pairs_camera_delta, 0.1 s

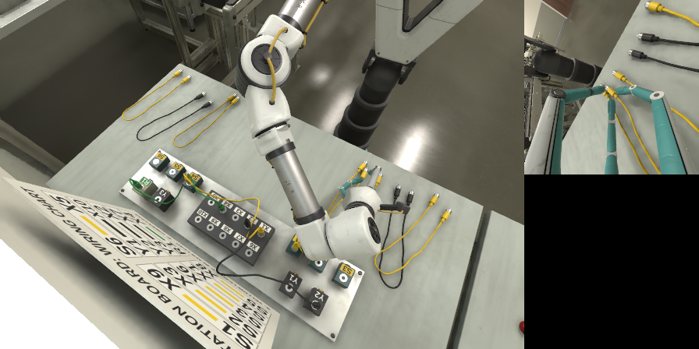R 291 16 711, 42 -32 85, -30 83 47, 22, tips 0 -22 199, 13 8 200, -14 8 199. Base. Camera 688, -2 -46 -89

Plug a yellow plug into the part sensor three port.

position x=+1 y=+1 z=+3 rotation rx=-0.2 ry=+0.0 rz=+0.1 grip=+1 thumb thumb_x=+0 thumb_y=+1 thumb_z=+0 index index_x=+0 index_y=+0 index_z=+0 middle middle_x=+0 middle_y=+0 middle_z=+0 | base forward=+0 left=+0 turn_left=+0.0
